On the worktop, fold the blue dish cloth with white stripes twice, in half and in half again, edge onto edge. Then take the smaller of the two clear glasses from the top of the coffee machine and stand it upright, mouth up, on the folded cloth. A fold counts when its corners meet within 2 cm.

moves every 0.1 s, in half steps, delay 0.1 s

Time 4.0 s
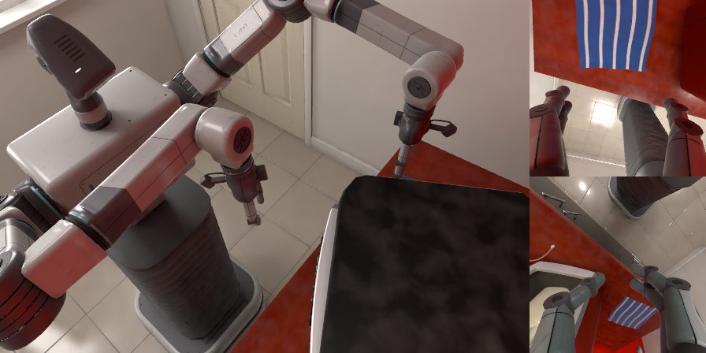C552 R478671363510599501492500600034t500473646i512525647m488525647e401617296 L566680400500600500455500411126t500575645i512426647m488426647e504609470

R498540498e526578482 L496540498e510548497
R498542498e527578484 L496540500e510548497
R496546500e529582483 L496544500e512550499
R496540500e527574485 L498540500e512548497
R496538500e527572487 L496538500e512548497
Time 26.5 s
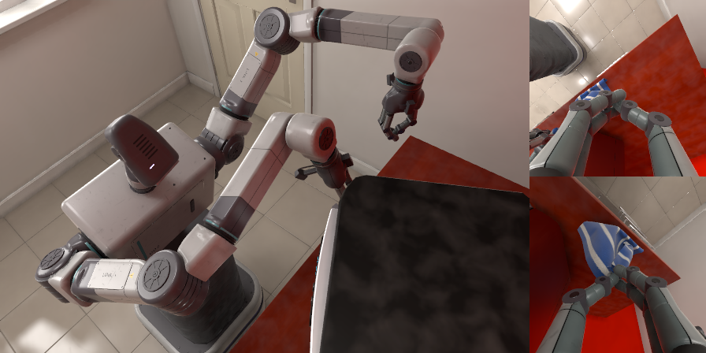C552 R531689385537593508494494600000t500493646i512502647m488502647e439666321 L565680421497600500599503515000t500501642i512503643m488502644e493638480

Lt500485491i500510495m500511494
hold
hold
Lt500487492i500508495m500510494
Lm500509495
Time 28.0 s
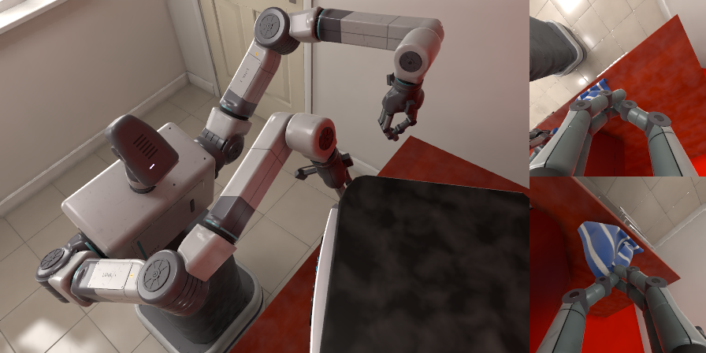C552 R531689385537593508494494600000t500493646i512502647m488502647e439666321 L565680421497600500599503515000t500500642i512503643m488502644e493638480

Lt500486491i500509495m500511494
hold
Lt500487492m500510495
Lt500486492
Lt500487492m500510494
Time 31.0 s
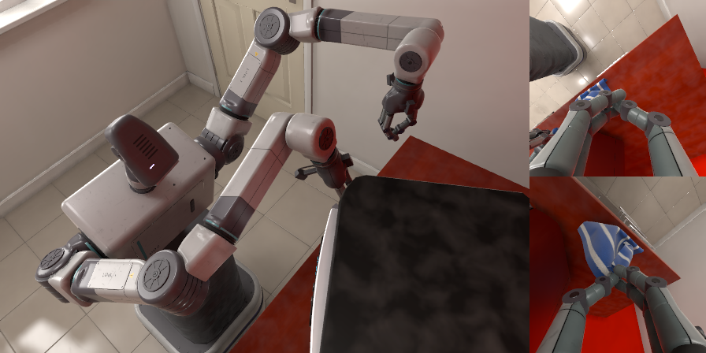C552 R531689385537593508494494600000t500493646i512502647m488502647e439666321 L565680421497600500599503515000t500500642i512503643m488502644e493638480

hold
hold
hold
hold
hold
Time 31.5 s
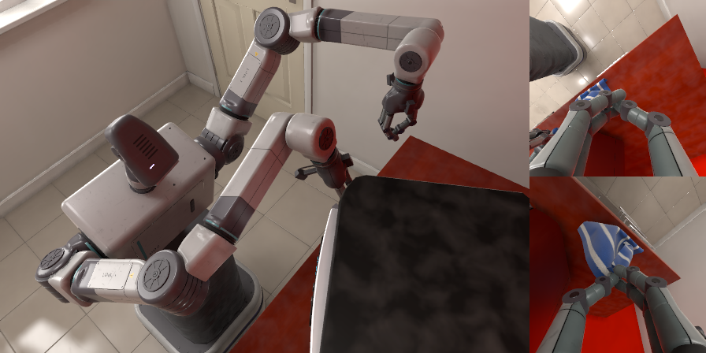C552 R531689385537593508494494600000t500493646i512502647m488502647e439666321 L565680421497600500599503515000t500500642i512503643m488502644e493638480

hold
hold
hold
hold
hold
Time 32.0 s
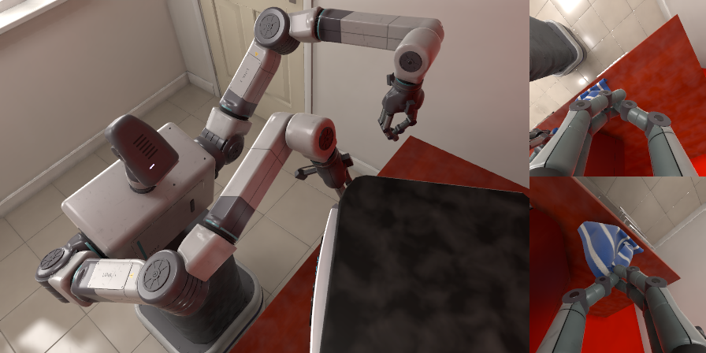C552 R531689385537593508494494600000t500493646i512502647m488502647e439666321 L565680421497600500599503515000t500500642i512503643m488502644e493638480

hold
hold
hold
hold
hold
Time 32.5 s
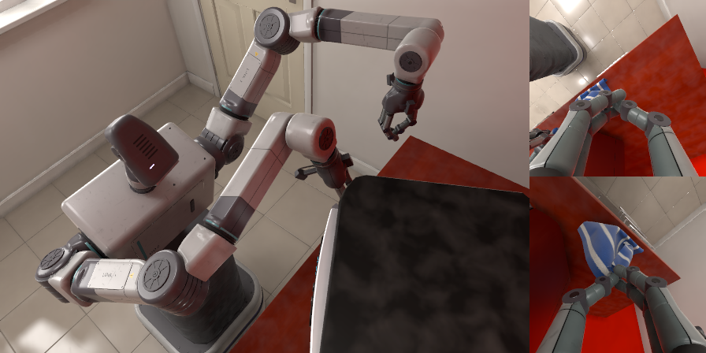C552 R531689385537593508494494600000t500493646i512502647m488502647e439666321 L565680421497600500599503515000t500500642i512503643m488502644e493638480

hold
hold
hold
hold
hold
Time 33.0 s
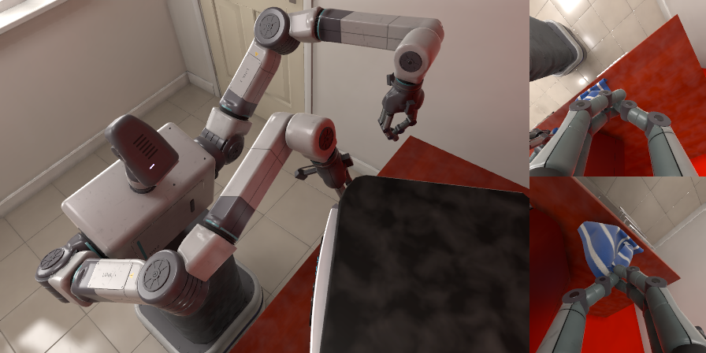C552 R531689385537593508494494600000t500493646i512502647m488502647e439666321 L565680421497600500599503515000t500500642i512503643m488502644e493638480

hold
hold
hold
hold
hold
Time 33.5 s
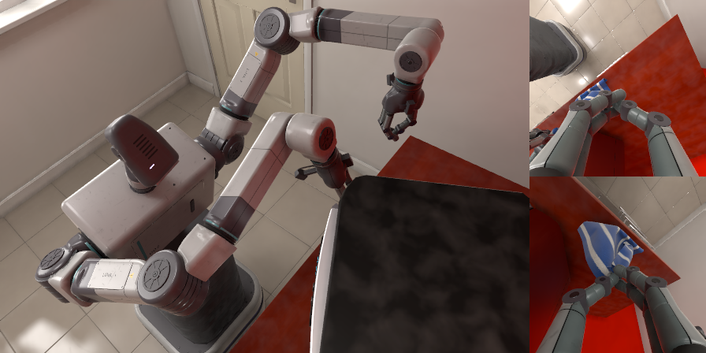C552 R531689385537593508494494600000t500493646i512502647m488502647e439666321 L565680421497600500599503515000t500500642i512503643m488502644e493638480

hold
hold
hold
hold
hold
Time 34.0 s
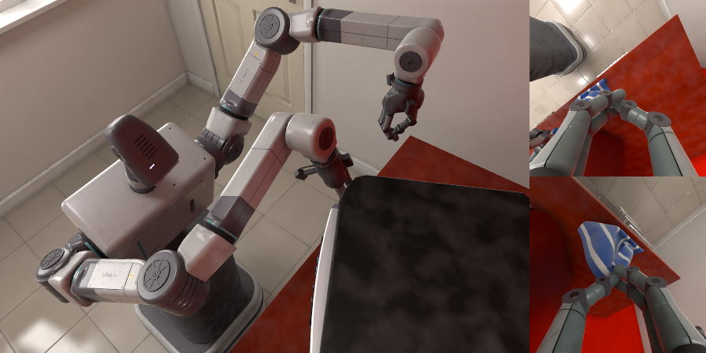C552 R531689385537593508494494600000t500493646i512502647m488502647e439666321 L565680421497600500599503515000t500500642i512503643m488502644e493638480

hold
hold
hold
hold
hold
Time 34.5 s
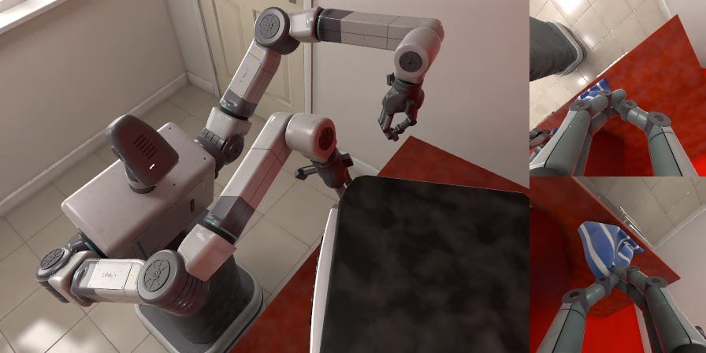C552 R531689385537593508494494600000t500493646i512502647m488502647e439666321 L565680421497600500599503515000t500500642i512503643m488502644e493638480

hold
hold
hold
hold
hold
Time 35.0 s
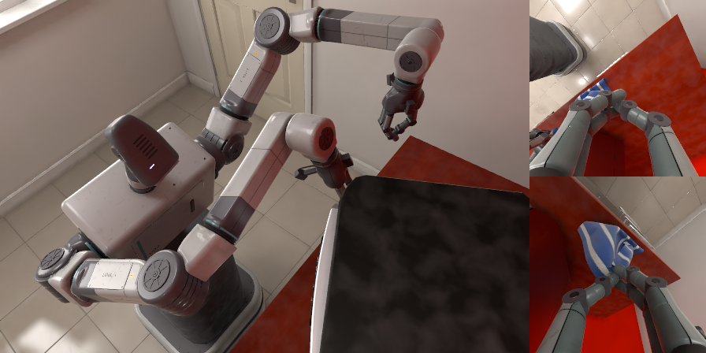C552 R531689385537593508494494600000t500493646i512502647m488502647e439666321 L565680421497600500599503515000t500500642i512503643m488502644e493638480

hold
hold
hold
hold
hold
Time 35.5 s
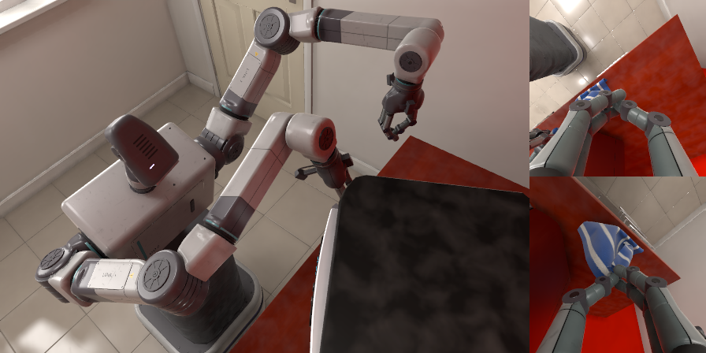C552 R531689385537593508494494600000t500493646i512502647m488502647e439666321 L565680421497600500599503515000t500500642i512503643m488502644e493638480

hold
hold
hold
hold
hold
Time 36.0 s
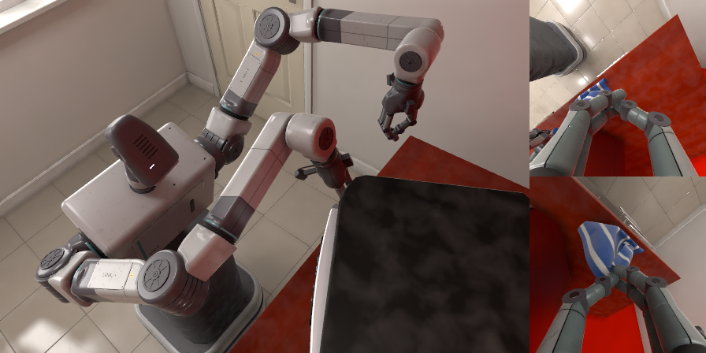C552 R531689385537593508494494600000t500493646i512502647m488502647e439666321 L565680421497600500599503515000t500500642i512503643m488502644e493638480

hold
hold
hold
hold
hold
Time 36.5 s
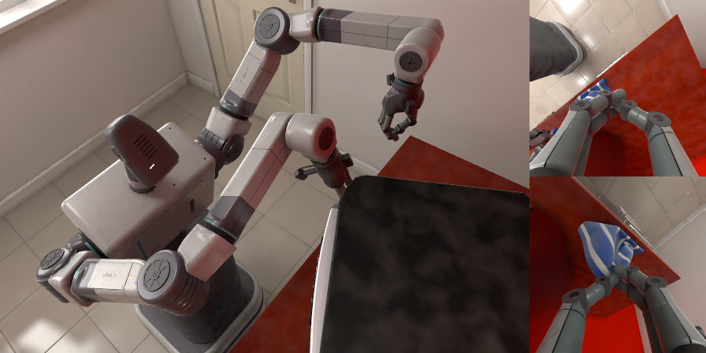C552 R531689385537593508494494600000t500493646i512502647m488502647e439666321 L565680421497600500599503515000t500500642i512503643m488502644e493638480

hold
hold
hold
hold
hold
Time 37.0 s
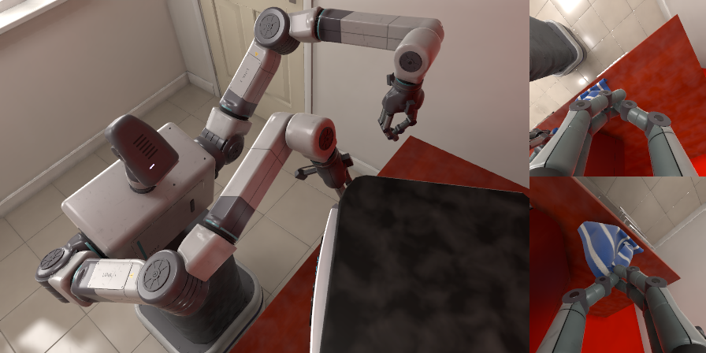C552 R531689385537593508494494600000t500493646i512502647m488502647e439666321 L565680421497600500599503515000t500500642i512503643m488502644e493638480

hold
hold
hold
hold
hold
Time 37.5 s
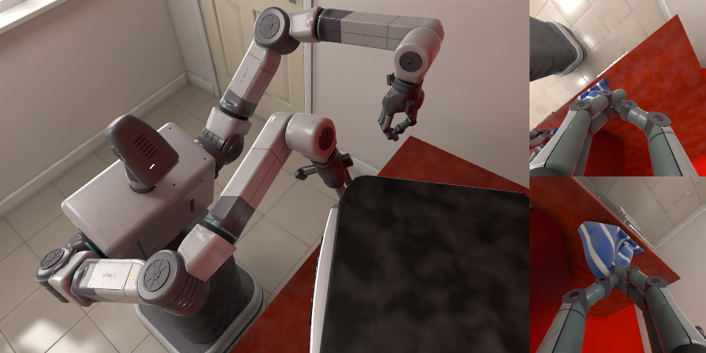C552 R531689385537593508494494600000t500493646i512502647m488502647e439666321 L565680421497600500599503515000t500500642i512503643m488502644e493638480

hold
R494470499502500496500 L486506505488504499500t500490493i500507496m500508495
R490442497503500490500e490478497 L477516508474506498500t500501498i500495500m500496499
R486428497503500488500e483470493 L465526513462508499500t500521502i500477503m500482502
R486426497503500486500 L459530512454508498500t500534503i500463503m500469503
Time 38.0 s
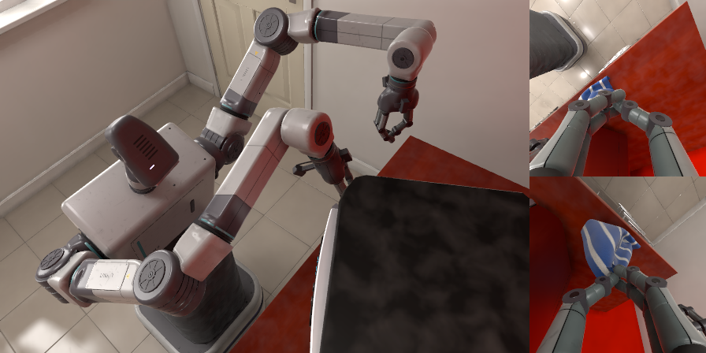C552 R530682384541591509494493600000t500493646i512502647m488502647e438663320 L562683422498599487599504512000t500502641i512501643m488500643e492642487

R490434499503500488500 L459532510452510498500t500533505e488602589
R494436497505500488500 L463532507454510500500t500520501i500479501m500477501e470580571
R493436495505498488500 L462530505456510500500t500508500m500488500e453552557
R489428493505498488500 L460532504452510500500t500503500e438540552
R488422495503500486500 L456532506448510499500e436548550
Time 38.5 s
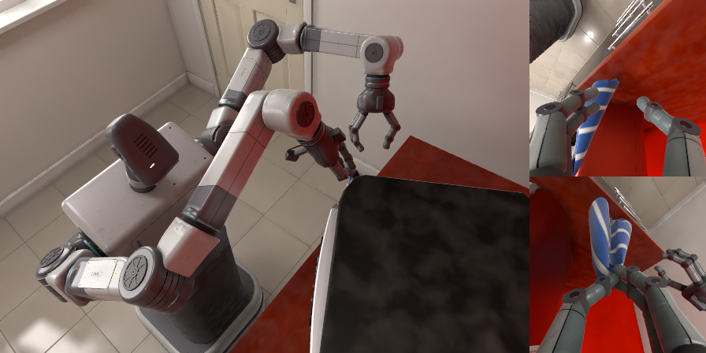C552 R529665384551585512493490599000t500493646i512502647m488502647e434657319 L552692423495585448600506501053t500536645i512465646m488466647e484664510

R490428497503500488500 L455540510444510499500e436562548
R494446499501500490500 L453542510444512499500
R498468498501500494500 L455542508444512499500
L458536506450510501500
L468528503462508499500
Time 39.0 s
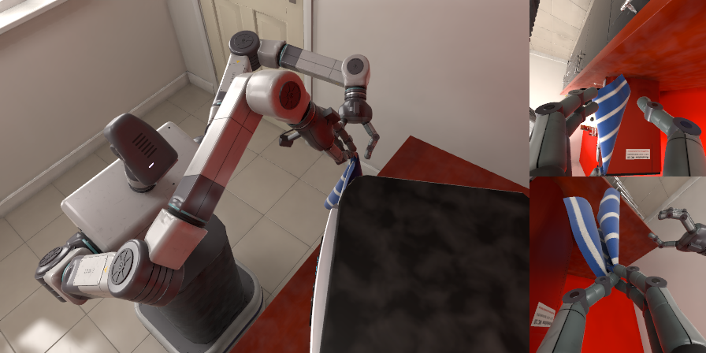C552 R528651383557581514492489599000t500493646i512502647m488502647e432652319 L541701424489549413599502489054t500537645i512465646m488465647e466679522

L478518500476506500500
L488508501488504499500
L494500501
hold
hold
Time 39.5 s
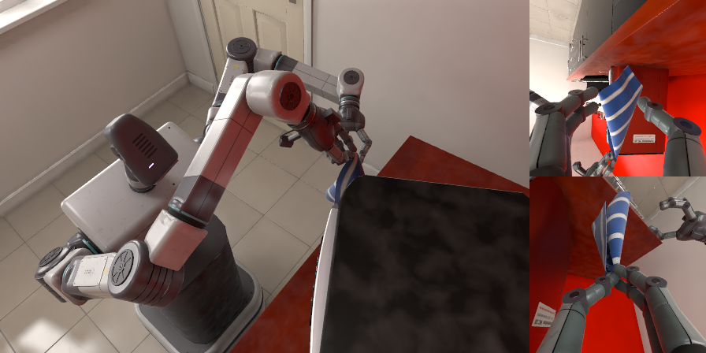C552 R528651383558581514492489599000t500493646i512502647m488502647e431652319 L537705424486534407599499485054t500537645i512465646m488465647e461686524

hold
hold
hold
hold
hold
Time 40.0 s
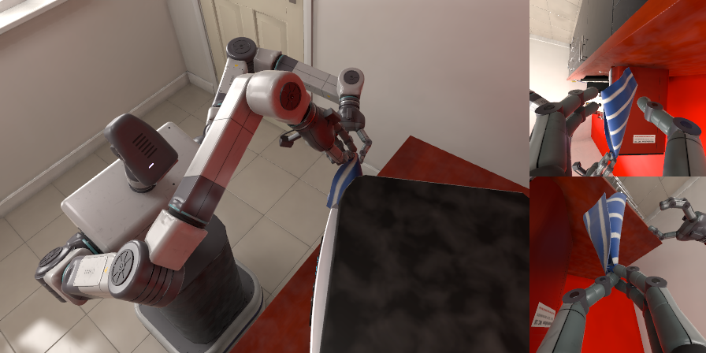C552 R528651383557581514492489599000t500493646i512502647m488502647e432652319 L537705424486535407599500485054t500537645i512465646m488465647e462685524

hold
hold
hold
hold
hold
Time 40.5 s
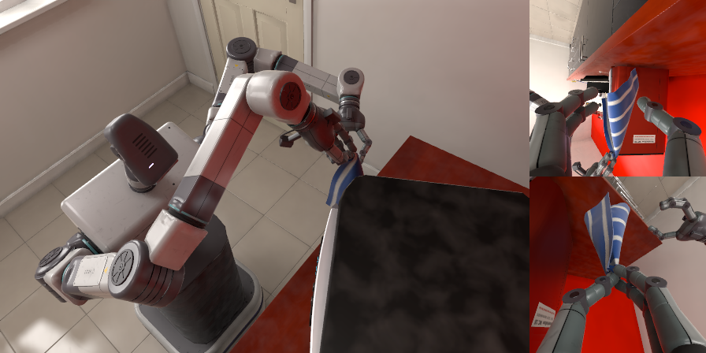C552 R528651383557581514492489599000t500493646i512502647m488502647e432652319 L537705424486535407599500485054t500537645i512465646m488465647e462685524

hold
hold
hold
hold
hold
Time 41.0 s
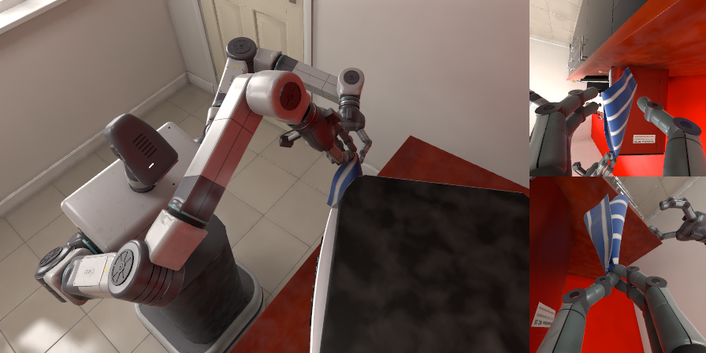C552 R528651383557581514492489599000t500493646i512502647m488502647e432652319 L537705424486535407599500485054t500537645i512465646m488465647e462685524

hold
hold
hold
hold
hold
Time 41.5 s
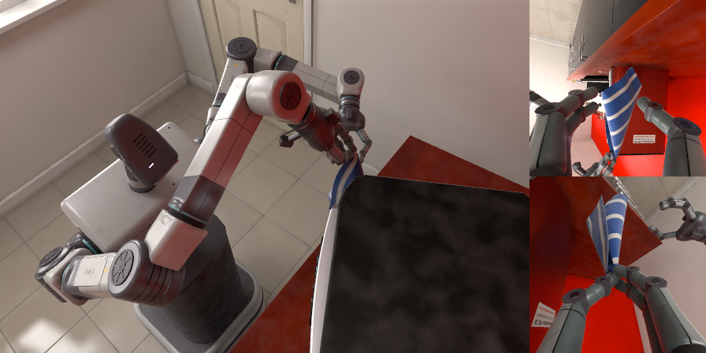C552 R528651383557581514492489599000t500493646i512502647m488502647e432652319 L537705424486535407599500485054t500537645i512465646m488465647e462685524

hold
hold
hold
hold
hold
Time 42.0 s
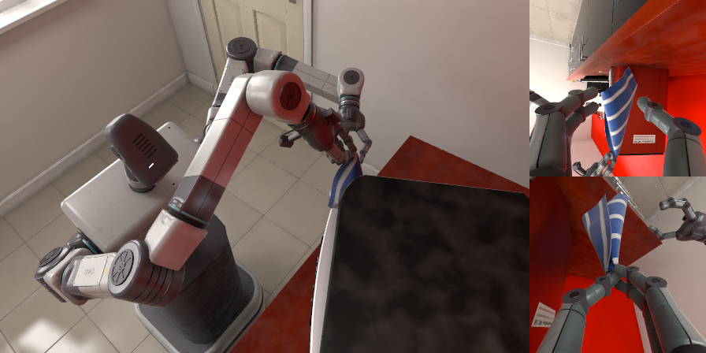C552 R528651383557581514492489599000t500493646i512502647m488502647e432652319 L537705424486535407599500485054t500537645i512465646m488465647e462685524

hold
hold
hold
hold
hold
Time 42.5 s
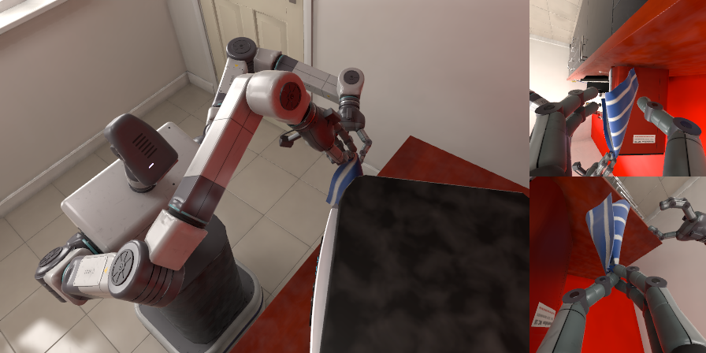C552 R528651383557581514492489599000t500493646i512502647m488502647e432652319 L537705424486535407599500485054t500537645i512465646m488465647e462685524

hold
hold
hold
hold
hold
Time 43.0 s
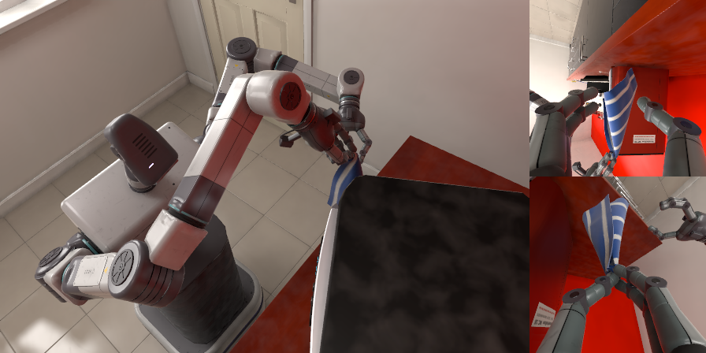C552 R528651383557581514492489599000t500493646i512502647m488502647e432652319 L537705424486535407599500485054t500537645i512465646m488465647e462685524

hold
hold
hold
hold
hold
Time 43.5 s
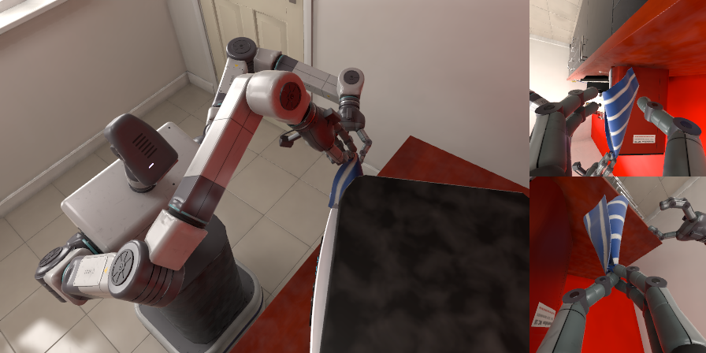C552 R528651383557581514492489599000t500493646i512502647m488502647e432652319 L537705424486535407599500485054t500537645i512465646m488465647e462685524

hold
hold
hold
hold
hold
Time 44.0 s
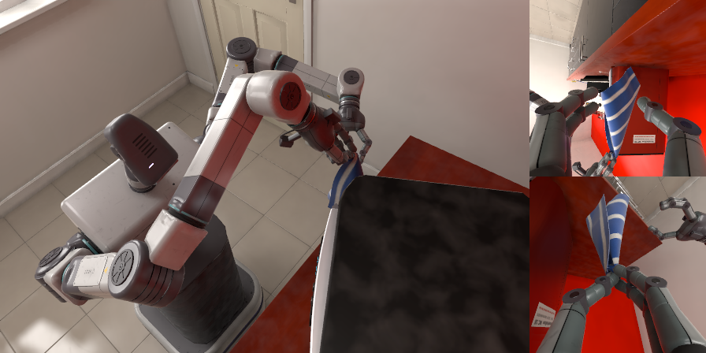C552 R528651383557581514492489599000t500493646i512502647m488502647e432652319 L537705424486535407599500485054t500537645i512465646m488465647e462685524

hold
hold
hold
hold
hold
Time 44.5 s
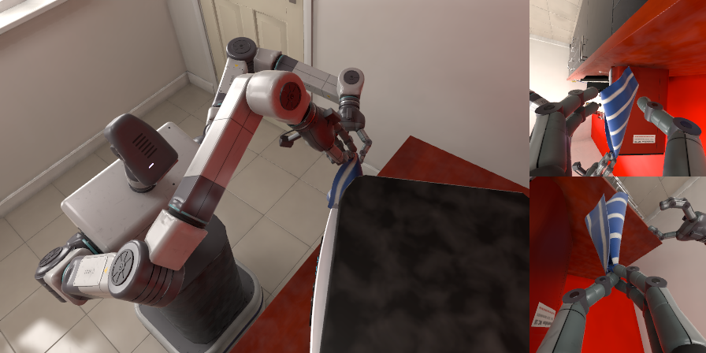C552 R528651383557581514492489599000t500493646i512502647m488502647e432652319 L537705424486535407599500485054t500537645i512465646m488465647e462685524

hold
hold
hold
hold
hold
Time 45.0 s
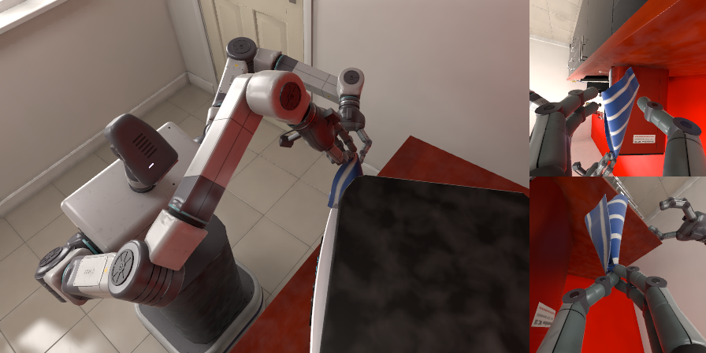C552 R528651383557581514492489599000t500493646i512502647m488502647e432652319 L537705424486535407599500485054t500537645i512465646m488465647e462685524

hold
hold
hold
hold
hold
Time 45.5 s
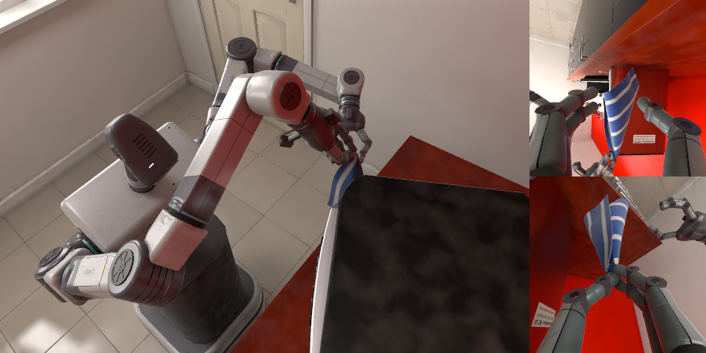C552 R528651383557581514492489599000t500493646i512502647m488502647e432652319 L537705424486535407599500485054t500537645i512465646m488465647e462685524

hold
R494496499506508501500
R494496499512518503500
R494498499520528504500
R494498501525536506500
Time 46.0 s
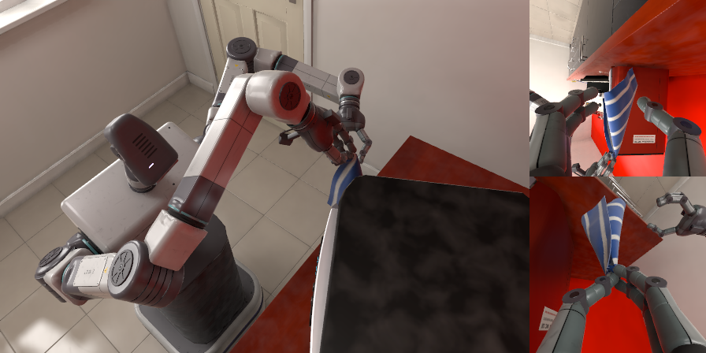C552 R528651383557581514501483599000t500493646i512502647m488502647e431652319 L537705424486535407599500485054t500537645i512465646m488465647e462685524

R494498501527538506500
R494496503529538505500
R496496500529540507500e499496506
R496496500529540507500
R494496501529540507500
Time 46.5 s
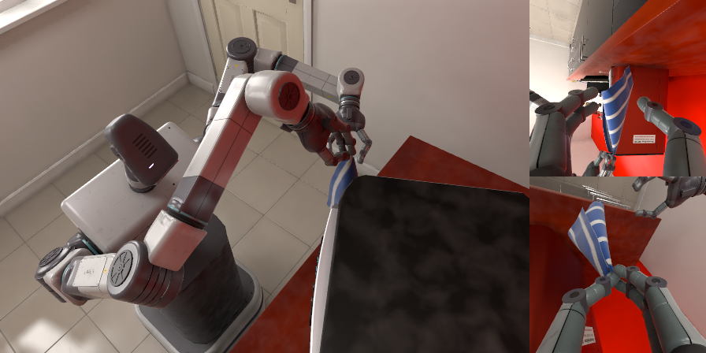C552 R528651383557581514536460585000t500493646i512502647m488501647e431652319 L537705424486535407599500485054t500537645i512465646m488465647e462685524

R494498501529540505500
R496498498527540506500
R496498498529540507500
R496496500529540507500
R496496500527538506500e498496504
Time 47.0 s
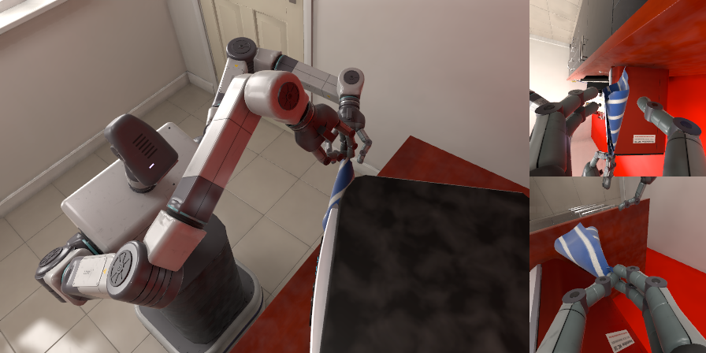C552 R527651383557581514565445553000t500493646i512502647m488501647e431652319 L537705424486535407599500485054t500537645i512465646m488465647e462686524

R496496500527538506500
R496496498525534506500
R496498500518524504500
R496498500512516503500
hold
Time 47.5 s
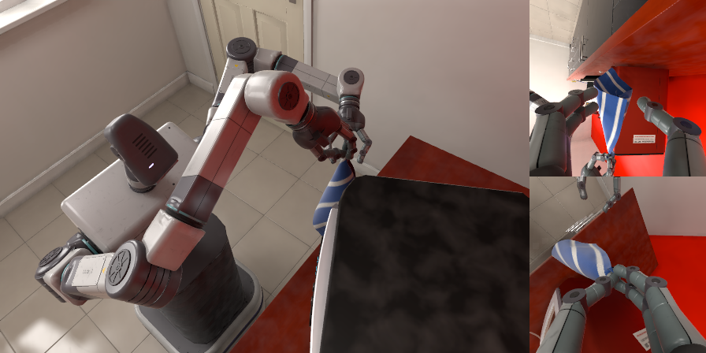C552 R527651383557581514578441520000t500494646i512502647m488501647e431651319 L537705424486535407599500485054t500537645i512465646m488465647e462685524

hold
hold
hold
hold
R496496500500502500500
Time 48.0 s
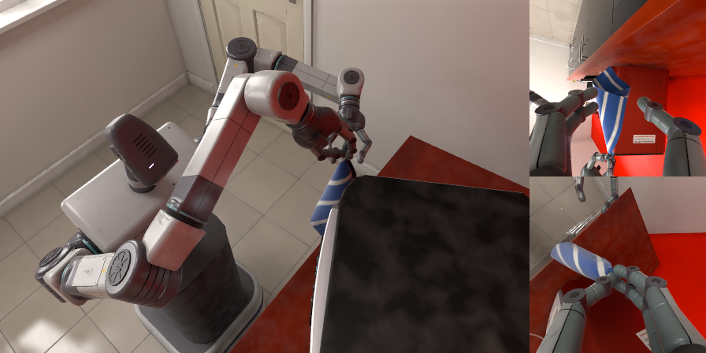C552 R527651383557581514579441518000t500494646i512502647m488501647e431651319 L537705424486535407599500485054t500537645i512465646m488465647e462685524

hold
hold
R496498498
hold
hold
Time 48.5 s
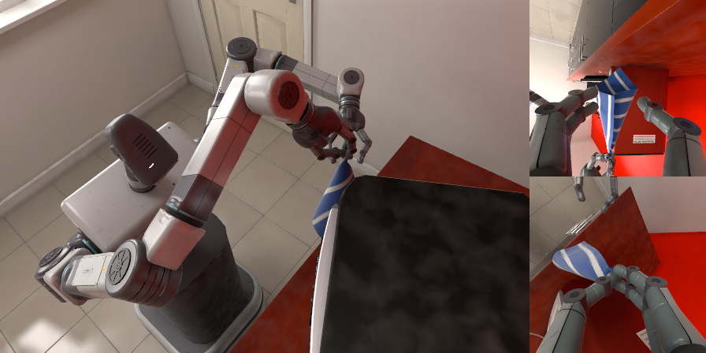C552 R527651383557581513579441518000t500494646i512502647m488501647e431651319 L537705424486535407599500485054t500537645i512465646m488465647e462685524

hold
hold
hold
hold
hold
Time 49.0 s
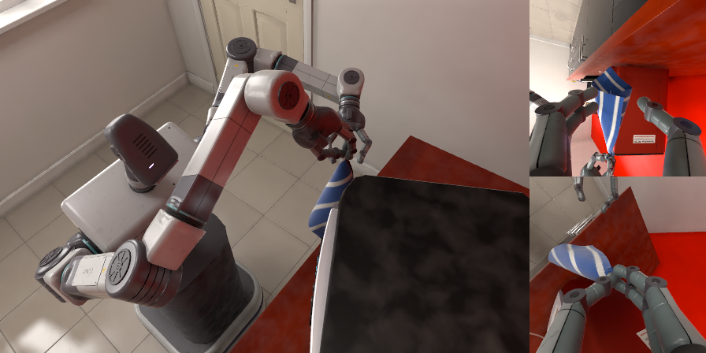C552 R527651383557581513579441517000t500494646i512502647m488501647e431651319 L537705424486535407599500485054t500537645i512465646m488465647e462685524

hold
hold
hold
hold
hold
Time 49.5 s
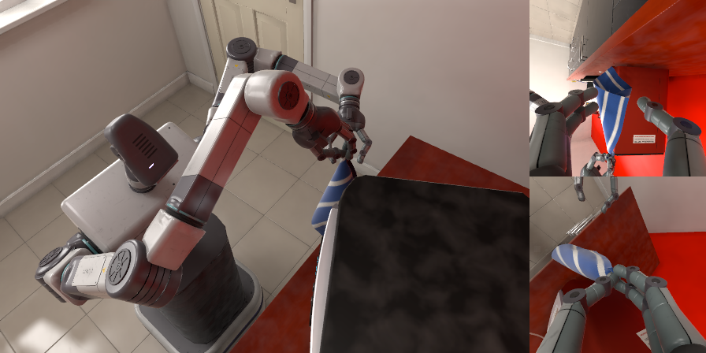C552 R527651383557581513579441517000t500494646i512502647m488501647e431651319 L537705424486535407599500485054t500537645i512465646m488465647e462685524

hold
hold
hold
hold
hold
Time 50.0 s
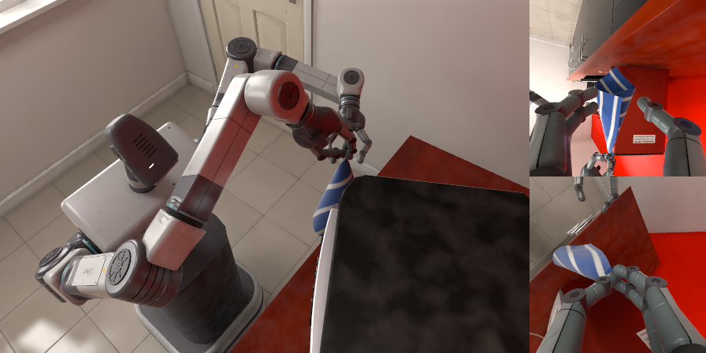C552 R527651383557581513579441518000t500494646i512502647m488501647e431651319 L537705424486535407599500485054t500537645i512465646m488465647e462685524

hold
hold
hold
hold
hold
